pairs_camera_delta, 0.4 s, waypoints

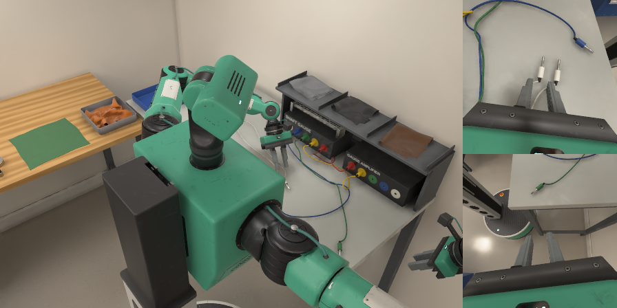R 495 289 1071, -45 37 81, 67 -47 58, 26. L 188 42 1504, 21 97 9, -93 23 -29, 26. Base. Camera 1891, 0 -77 -64

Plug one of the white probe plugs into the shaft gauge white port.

R: position x=+0 y=+0 z=+0 | L: position x=+9 y=+51 z=+4 rotation rx=+0.0 ry=+0.8 rz=+0.8 | base forward=+0 left=+0 turn_left=+0.0
